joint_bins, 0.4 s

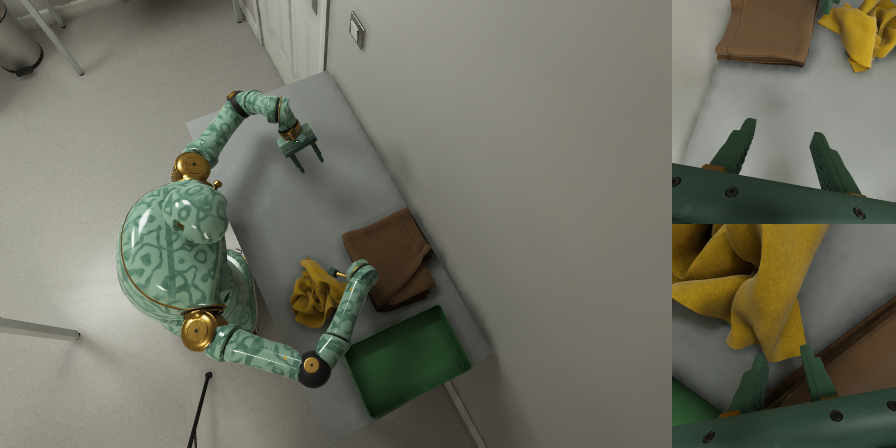R joints 121 34 -105 92 -110 99 -138, 585 -171 835, 0 0 -100, 27 96 0, 35. L joints 84 58 -27 123 135 -116 20, 505 223 1007, 38 -48 -79, -92 -27 -28, 60. Torso joints 151. Base. Camera 391 -391 2224, 12 31 -94, 98 -19 6

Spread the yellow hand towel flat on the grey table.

118 127 126 127 124 119 133 82 128 128 128 128 128 128 128 138 128 128 128 128
